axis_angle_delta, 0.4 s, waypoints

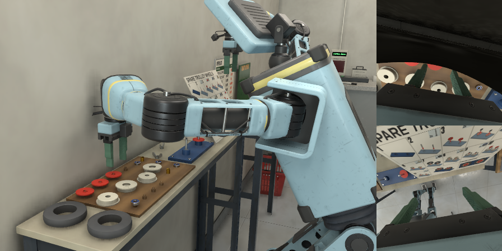R 365 -300 286, 0 0 -100, 0 -100 0, 110. L 535 317 57, 0 -1 -100, -2 -100 1, 58. Base. Camera -41 1190 421, 36 -90 -24, -93 -38 2

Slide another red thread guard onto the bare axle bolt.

right position: 0.0 0.0 -0.1; rotation: 0.30 0.95 0.05 0.1
left position: 0.4 1.2 -0.2; rotation: 0.37 0.26 0.89 1.1
base: 0.0 0.0 0.0
